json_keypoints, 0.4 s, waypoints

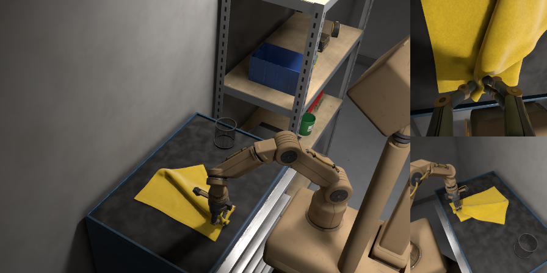R 349 170 30, 1 -18 -98, 8 -98 18, 9, tips 0 -11 120, 10 12 122, -10 12 122. Camera -66 1009 1176, 38 -66 -65, -85 -53 4
{"arm": {"points": [347.8, 191.4, 148.3, 348.0, 184.3, 27.7, 350.2, 156.0, 32.8], "thumb": [0.0, -11.0, 120.3], "index": [9.7, 12.0, 122.1], "middle": [-9.7, 12.4, 122.3]}}

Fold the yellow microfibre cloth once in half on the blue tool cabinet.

{"arm": {"points": [348.6, 190.7, 169.5, 347.8, 196.0, 46.6, 351.9, 142.9, 56.2], "thumb": [0.0, -27.1, 122.1], "index": [9.7, 25.9, 122.8], "middle": [-9.7, 25.8, 123.0]}}
